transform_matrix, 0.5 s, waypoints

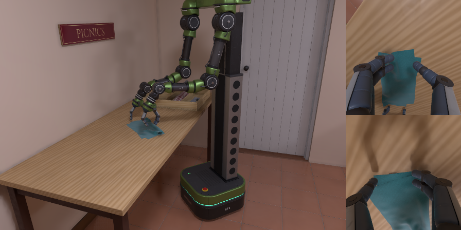R 549 -196 33, -3 0 -100, -100 8 3, 74, tips 0 -65 145, 12 26 146, -12 26 146. L 576 150 104, -4 0 -100, 100 1 -4, 40, tips 0 29 145, 12 -28 147, -12 -28 146. Base. Camera 1088 1643 726, -38 -86 -34, -91 42 -3
right matrix: -0.084 -0.996 -0.030 0.549 -0.996 0.084 0.000 -0.196 0.002 0.030 -1.000 0.033; gripper: 0.074; thumb: 0.000 -0.065 0.145; index: 0.012 0.026 0.146; middle: -0.012 0.026 0.146
left matrix: -0.008 0.999 -0.038 0.576 1.000 0.008 -0.002 0.150 -0.001 -0.038 -0.999 0.104; gripper: 0.040; thumb: 0.000 0.029 0.145; index: 0.012 -0.028 0.147; middle: -0.012 -0.028 0.146
base: 0.000 0.000 0.000

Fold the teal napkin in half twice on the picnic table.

right matrix: -0.083 -0.996 -0.029 0.549 -0.997 0.083 0.000 -0.196 0.002 0.028 -1.000 0.021; thumb: 0.000 -0.066 0.146
left matrix: -0.001 0.999 -0.049 0.579 1.000 0.001 -0.001 0.153 -0.001 -0.049 -0.999 0.100; index: 0.012 -0.028 0.146
